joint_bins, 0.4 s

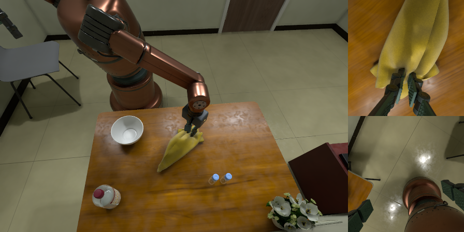R joints 153 39 -91 74 -45 100 -112, 504 81 391, 0 0 -100, 0 -100 0, 138. L joints 140 70 108 103 61 54 48, 238 780 27, 0 1 -100, -1 -100 -1, 11. Torso joints 121. Camera 586 941 739, -43 -33 -84, -63 77 1

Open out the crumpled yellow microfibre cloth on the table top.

128 128 128 128 128 128 128 255 128 128 128 127 128 128 128 10 128
